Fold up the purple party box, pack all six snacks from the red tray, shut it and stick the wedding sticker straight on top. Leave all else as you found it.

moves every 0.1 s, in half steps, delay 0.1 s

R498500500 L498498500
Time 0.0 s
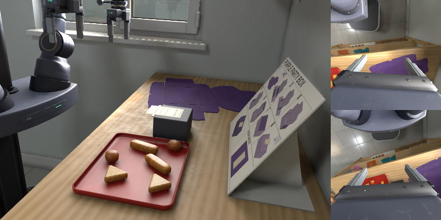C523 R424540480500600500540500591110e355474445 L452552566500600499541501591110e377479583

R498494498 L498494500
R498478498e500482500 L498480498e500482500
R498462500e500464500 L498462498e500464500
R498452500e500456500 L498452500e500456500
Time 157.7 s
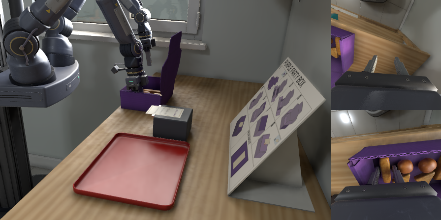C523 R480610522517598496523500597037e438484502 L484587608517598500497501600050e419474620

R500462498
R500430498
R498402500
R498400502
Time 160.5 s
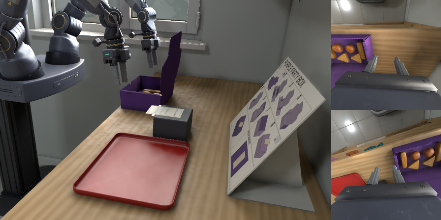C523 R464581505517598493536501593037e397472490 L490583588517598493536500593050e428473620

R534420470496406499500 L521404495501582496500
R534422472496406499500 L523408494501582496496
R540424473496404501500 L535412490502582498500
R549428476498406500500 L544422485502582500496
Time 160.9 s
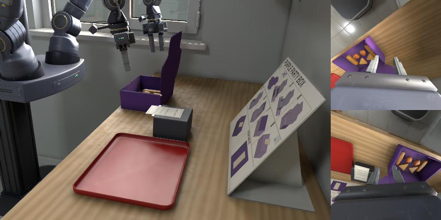C523 R471565500520598502471504596037e391472480 L495564587514598486581497559043e424472628

R564440482502410502500 L559444474499578506500
R577454486505416505500 L571462466498570511500
R577474489505432507500 L569480464498554511500
R566490495506452509500 L556494469499536508500
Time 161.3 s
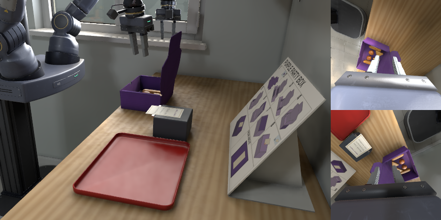C523 R484551495512598514418502557037e401481475 L507550583500598481600501506039e437481626

R561496500506464509500 L546498472499528508500
R559500503505470507500 L543502475499524508503
R545512505503476506500 L531514481499518506500
R529522505503484504500 L516524485499512504500
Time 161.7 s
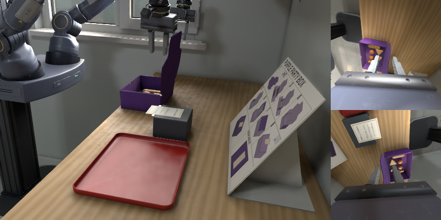C523 R499550494500598521405494530037e420496479 L519550577489598481598507482039e451496615

R511516504500492502500 L503516491
L497504496500502500496
hold
R498500500
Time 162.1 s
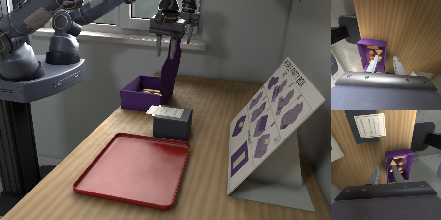C523 R503553495496597522403491522037e426503483 L521553575486597482597510476042e455501611

L498500500
hold
hold
hold
hold
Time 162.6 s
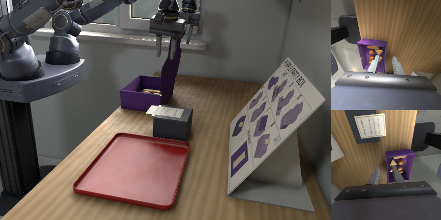C523 R503553495497598522403491523037e426503483 L521553575486597482597510476038e455501610

R497512507496498501496 L496514499506500497496
R494528511492498501500 L491530495510500496500
R490548516490500504500 L489550492510500496496
R490556514 L487562494508500499500
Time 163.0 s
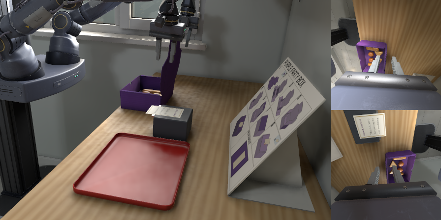C523 R502557496495598518403491522037e426503483 L521558574487598486597509477030e454500610

R494552511498500500496 L489556496504500499496
R495540505 L493538495
R496520503500500500496 L495516497500500498496
hold
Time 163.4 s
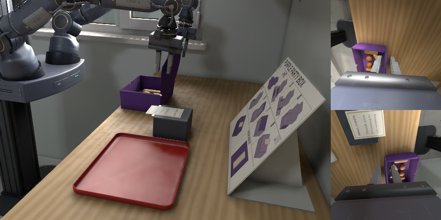C523 R502568498495598516403491522025e426503482 L519568573488599489597509477022e454501611

R496498501500500500496 L496498501500500500496
hold
R498498500500500498496 L498500500500500500496
hold
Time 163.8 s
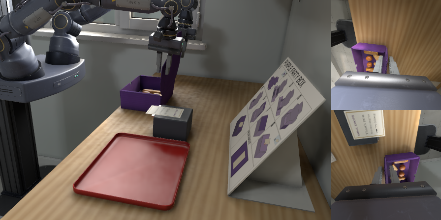C523 R501568498494598516403491522017e426504482 L519568573488599489597509477014e454501611

R498498500500500500496 L498498500500500500496
hold
R496498501500500500497 L496498501500500500497
R496498501
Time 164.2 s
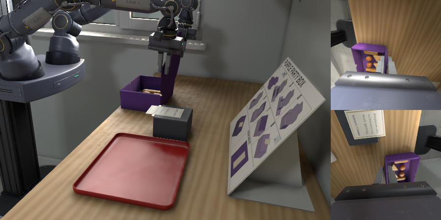C523 R502568498495599516403491522009e426504482 L519568573488599489597509477003e455501611

R498498500500500500497 L496498501500500500497
hold
R496500501500500500497
L498498500500500500505
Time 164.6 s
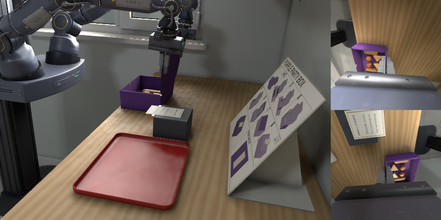C523 R502568498495599516403491523003e426504482 L519568573488599489597509477002e454501611

hold
R498498500500500500505
Le508514509
Le511522520
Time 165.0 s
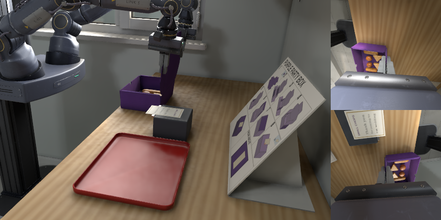C523 R502568498495599516403491523002e426503482 L519568573488599489597509477002e455501611

Le514526522
Le514530522
Le513532520
Le513532518
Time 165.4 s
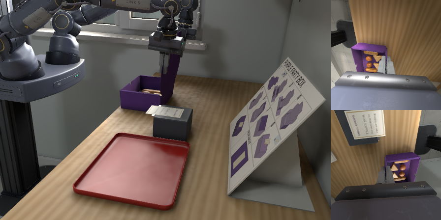C523 R502568498495599516403491523002e426503482 L519568573488599489597509477002e457505616

Le513534516
Le512536514
Le512536512
Le514538510
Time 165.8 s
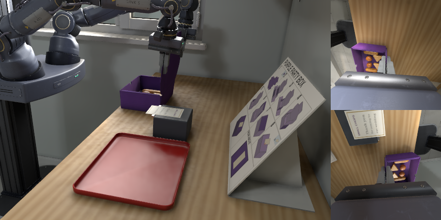C523 R502568498495599516403491523002e426504482 L519568573488599489597509477002e459511620

R494500501500506500500 L494498499500494500500e510534513
R487498504496532501500 L486498500502468500500e498512525
R479496507494560501500 L480496501504442497500e489488532
R476496512494572501500 L476496500504428497500
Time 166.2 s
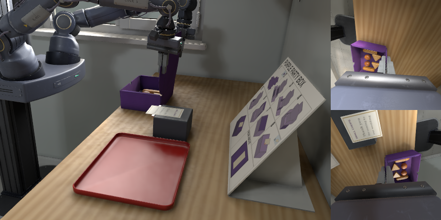C523 R500568499497599515408492538002e425501482 L518568573490599489599509493002e460516625

R476496516494572503500 L475496496504426499500
R479496520494574503500 L474496492506426499500
R481496521494574503500e487472518 L476498488506426499500
R483496523494574503500e491478522 L475498486506424497500e490476502
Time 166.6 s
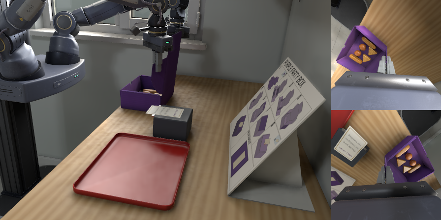C523 R496567502504599511441494581002e418492483 L513568572498599490589507546002e456510630

R486496525494572501500 L475498484503426495500e488474500
R482498527493572493500 L473500482500426490500e480466503
R478502528493572485500 L469504483497428482500e475460506
R477506530496572478500 L467506483494428477500e471456507
